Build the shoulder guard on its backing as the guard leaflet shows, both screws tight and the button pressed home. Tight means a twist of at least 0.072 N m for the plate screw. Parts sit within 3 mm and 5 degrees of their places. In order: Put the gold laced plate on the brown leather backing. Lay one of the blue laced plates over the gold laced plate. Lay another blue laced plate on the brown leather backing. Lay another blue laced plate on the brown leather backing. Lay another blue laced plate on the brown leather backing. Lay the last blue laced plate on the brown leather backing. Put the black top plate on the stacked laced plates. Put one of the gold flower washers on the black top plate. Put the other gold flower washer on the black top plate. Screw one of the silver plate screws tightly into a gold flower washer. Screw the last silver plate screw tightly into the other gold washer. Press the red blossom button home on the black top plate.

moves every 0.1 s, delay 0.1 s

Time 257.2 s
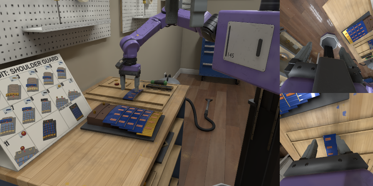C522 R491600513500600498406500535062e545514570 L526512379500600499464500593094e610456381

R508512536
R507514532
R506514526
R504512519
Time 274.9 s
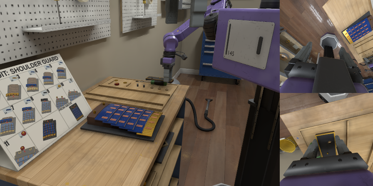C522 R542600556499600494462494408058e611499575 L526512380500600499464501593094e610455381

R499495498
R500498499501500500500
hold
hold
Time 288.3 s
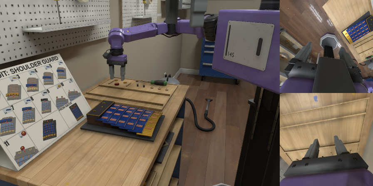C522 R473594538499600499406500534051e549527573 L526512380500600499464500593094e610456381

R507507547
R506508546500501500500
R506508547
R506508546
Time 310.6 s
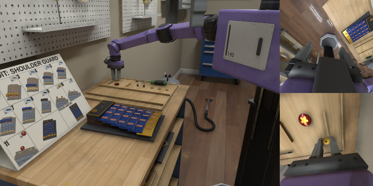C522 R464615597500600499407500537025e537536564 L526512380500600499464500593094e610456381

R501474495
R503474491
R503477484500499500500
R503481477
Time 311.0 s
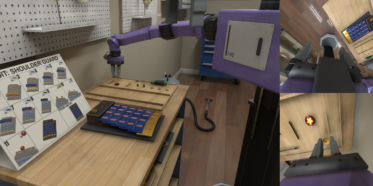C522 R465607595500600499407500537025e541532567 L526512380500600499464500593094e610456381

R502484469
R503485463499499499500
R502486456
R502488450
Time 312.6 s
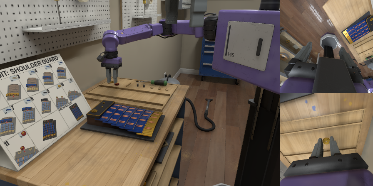C522 R467596530500600499405500532025e540528567 L526512379500600499464500593094e610456381

R496500454499499500500
R495500453
R495500453
R496500453500499500500
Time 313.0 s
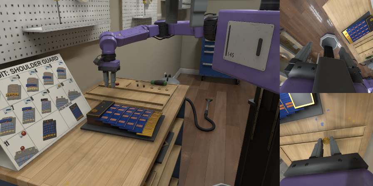C522 R465596511500600498405501531025e534529561 L526512379500600499464500593094e610456381

R496500453
R496500454e481507473
R495500454
R496501455500499500500
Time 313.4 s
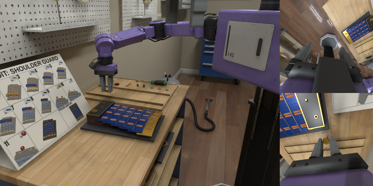C522 R464596494501600499405501530025e526530552 L526512379500600499464500593094e610456381

R496504459
R497508465
R498510473
R498510481
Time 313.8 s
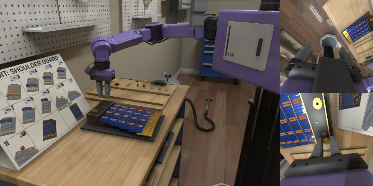C522 R463597482501600499405501530025e521532541 L526512379500600499464500593094e610456381

R499507489
hold
hold
hold
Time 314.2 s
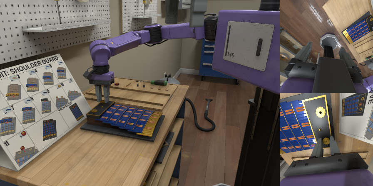C522 R463600476501600499405501530025e519534537 L526512379500600499464500593094e610456381

hold
R500501501500500501500
R501502502
R501503503
R501503502
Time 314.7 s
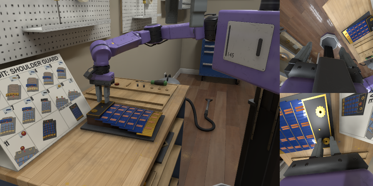C522 R463600477500600499405500530025e519534537 L526512379500600499464500593094e610456381

R501503501
R500503500
hold
R500501500
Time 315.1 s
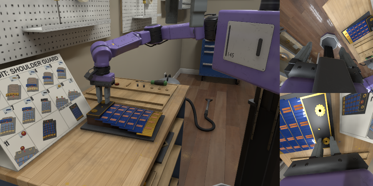C522 R463602477500600499405500530025e519534538 L526512379500600499464500593094e610456381

hold
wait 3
R500501500501501500500
R500502500
R501503500
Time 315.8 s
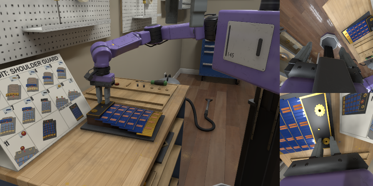C522 R463602477500600499405500530025e519535538 L526512379500600499464500593094e610456381

R501503500
R501503500
R500500500
hold
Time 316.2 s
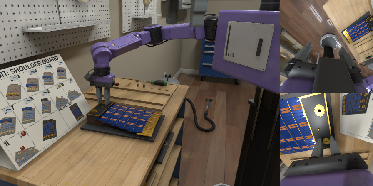C522 R463602477499600499405500531025e519535538 L526512380500600499464500593094e610456381

hold
hold
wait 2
R501500500500500500514
R501500500500500500511
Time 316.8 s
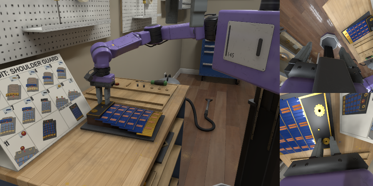C522 R463602477500600500405500531025e519535537 L526512379500600499464500593094e610456381

hold
hold
hold
hold
R500495501
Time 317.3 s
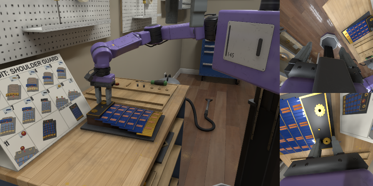C522 R463602477500600500405500531036e519535538 L526512379500600499464500593094e610456381

R500491501
R500488503
R502488505
R503489509
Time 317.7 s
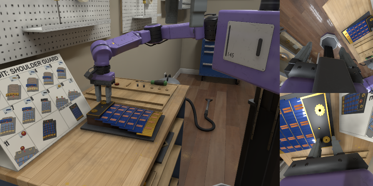C522 R463600477500600500405500531036e519534538 L526512379500600499464500593094e610456381

R505491513
R508493519
R509495522
R508497520
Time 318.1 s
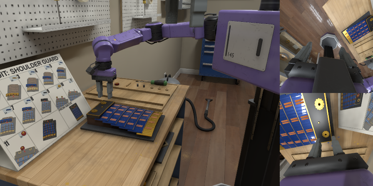C522 R464597481499600500405500530036e521532543 L526512379500600499464500593094e610456381

R506499515
R504500508
hold
hold
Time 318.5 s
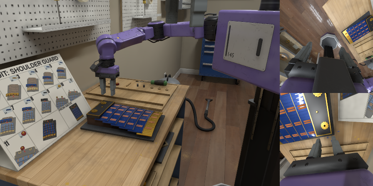C522 R467596488499600499405500531036e524531548 L526512380500600499464500593094e610456381

hold
hold
R503499508500500500496
R507499516
R512500529499500500496
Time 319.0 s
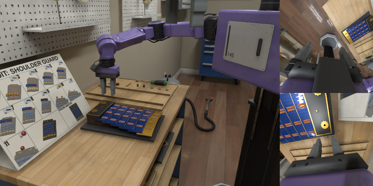C522 R467596488500600500405500530032e524531549 L526512379500600499464500593094e610456381

R516500537499501500500
R518501543500501500496
R518501544500501500500
R518502544
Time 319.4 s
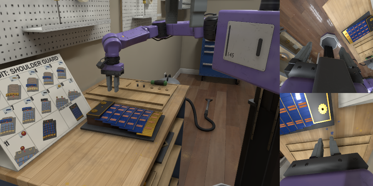C522 R472596500499600499405500531024e531530559 L526512380500600499464500593094e610456381

R519502545
R519502545500501499500
R519503544
R518503543500501499503
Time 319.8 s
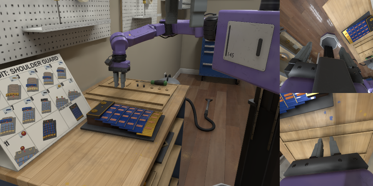C522 R478596516499600499405500532024e542528569 L526512379500600499464500593094e610456381

R517503543500501500500
R517503543500501500496
R517504544500501500500
R518505545
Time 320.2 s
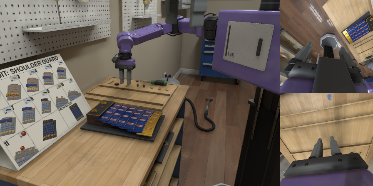C522 R484598532499600498406500533025e554526576 L526512379500600499464500593094e610456381

R517505545500501500500
R519506545e530491508
R519508545501502500500
R519510544
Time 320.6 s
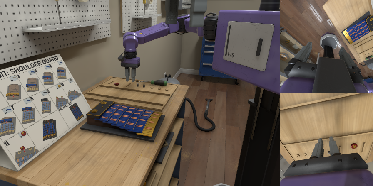C522 R490600548499600498406500534023e565524581 L526512380500600499464500593094e610456381

R517512542
R515513537500501499500
R513514532
R510514523
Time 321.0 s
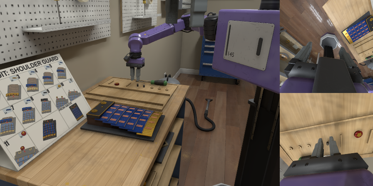C522 R497603563499600499406500535023e574521583 L526512380500600499464500593094e610456381

R507513516
R503508508
hold
hold
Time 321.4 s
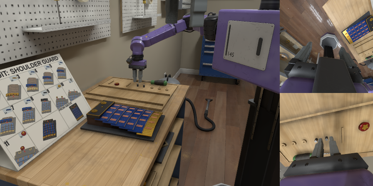C522 R499608570500600498407501536023e576521583 L526512380500600499464500593094e610456381

R500500500
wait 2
R500502499500500500496
R500504499
R500505499500500500497
R500505500
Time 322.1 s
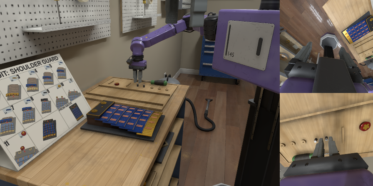C522 R499609570500600499407501536019e576521583 L526512380500600499464500593094e610456381

R500505500
R500505500
hold
hold
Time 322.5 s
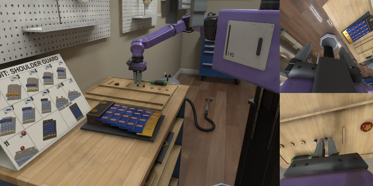C522 R499611570500600499407501536016e575522583 L526512380500600499464500593094e610456381

hold
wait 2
R500500500500501501496
hold
R500500499500500500497
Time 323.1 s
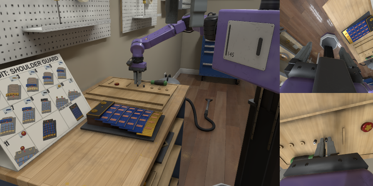C522 R499611570499600499407500536012e575522583 L526512380500600499464500593094e610456381

hold
R500500500500500500497
R500500500
hold
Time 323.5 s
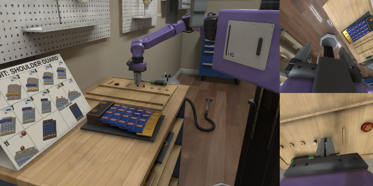C522 R499611570500600499407500536008e575522583 L526512379500600499464500593094e610456381

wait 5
R500498500
R501495500
R501492500
R500491500
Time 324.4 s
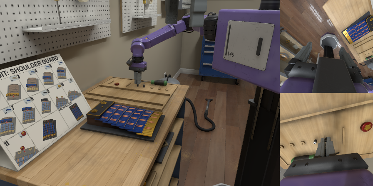C522 R499610570499600499407500537008e575522583 L526512380500600499464500593094e610456381

R500490501
R499488501
R499487501
R499487499
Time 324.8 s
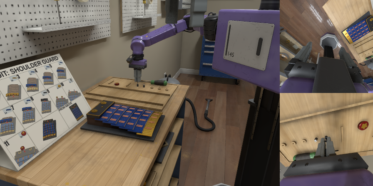C522 R499606570499600499407500537008e577521583 L526512380500600499464500593094e610456381

R499489498
R499491497
R499495497
hold
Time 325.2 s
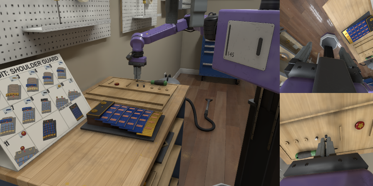C522 R499603569499600499407500537008e578521583 L526512379500600499464500593094e610456381

hold
hold
R498496492
R495493484
R490488472500499499500
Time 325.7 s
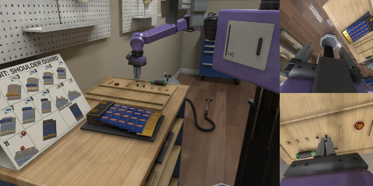C522 R499602569499600499407500537008e577521583 L526512380500600499464500593094e610456381

R486485465
R484484460
R484485458500499500500
R485490457
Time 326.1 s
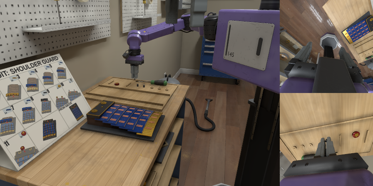C522 R494598557500600499407501536008e572522582 L526512379500600499464500593094e610456381

R485493456500498500500
R484495456
R483496456
R483497456500499500500
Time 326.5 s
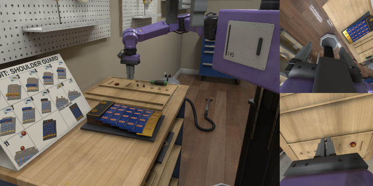C522 R489594542500600499406501534008e562524580 L526512380500600499464500593094e610456381

R483498456
R483498456e467509482
R483498455
R483497455500499500500
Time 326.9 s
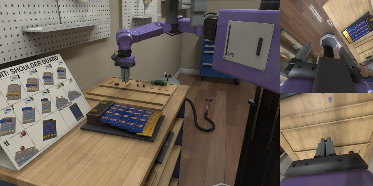C522 R483594526501600499406501533008e550526574 L526512380500600499464500593094e610456381

R482496455
R483497455e468507473
R483498455
R484499455499499501500
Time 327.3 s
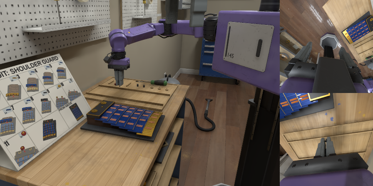C522 R477592510501600499405501533008e538528566 L526512379500600499464501593094e610457381

R484499455
R483499456
R482499457500499500500
R481499458
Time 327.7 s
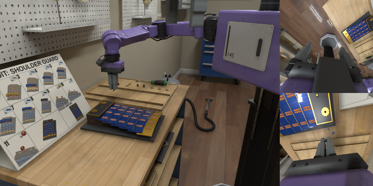C522 R471592494501600499405501532008e528530555 L526512380500600499464501593094e610456381

R482499457
R483499457500499501500
R484500457e483505460
R484501458
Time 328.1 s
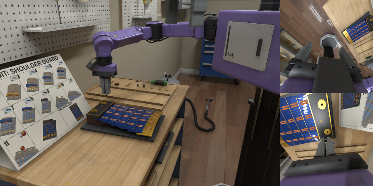C522 R465592479501600499405502531008e520531541 L526512379500600499464501593094e610456381

R484503460500499501500
R485506463
R487511468
R490513476
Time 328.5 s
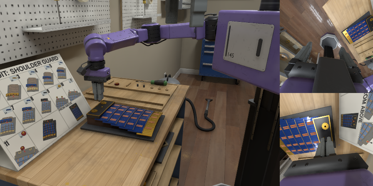C522 R460593464501600499405501530008e515532525 L526512379500600499464500593094e610456381

R493512483
hold
R499503496
hold
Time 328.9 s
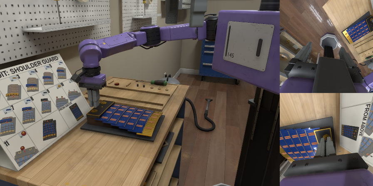C522 R457597457501600500405501530008e514534516 L526512379500600499464500593094e610456381

hold
hold
R500501500
R500502500
R500503500
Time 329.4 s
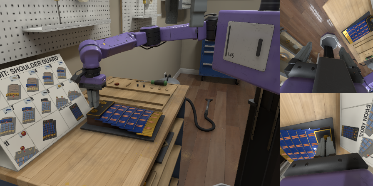C522 R457597457500600499405500530008e514534516 L526512379500600499464500593094e610456381

R500503500
hold
hold
hold
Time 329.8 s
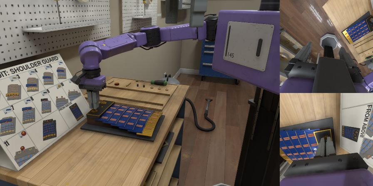C522 R457598457500600499405500530008e514535516 L526512379500600499464500593094e610456381

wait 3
R499499500499500501500
hold
R500500500
R500502500
hold
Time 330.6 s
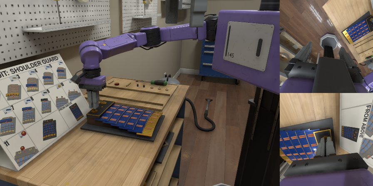C522 R457598456499600498405500530008e515535517 L526512380500600499464500593094e610456381

R500502500
R500502500
hold
R500502500
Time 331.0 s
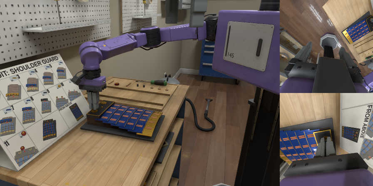C522 R456599457499600498405500530008e515535517 L526512379500600499464500593094e610456381

R500502500
R500502500
R500502500
R500502500
